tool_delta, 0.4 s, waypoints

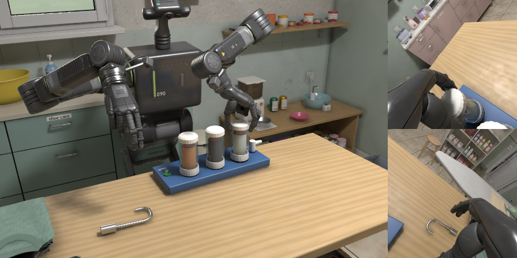R -175 375 856, 0 100 0, 41 0 -91, 90, tips 15 -6 125, 24 99 126, 7 99 126, -10 40 66, -21 39 60. L 133 432 1036, 0 100 0, -100 0 0, 50, tips 15 -11 125, 25 -75 126, 7 -77 126, -10 -43 56, -22 -41 51. Camera 576, -1 39 92, 100 3 0

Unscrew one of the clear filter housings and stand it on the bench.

R500500500499499500499t500500500i500500500m500500500r500500500l500500500 L500501496500500466485t501478497i498513498m499512497r500500500l500500500
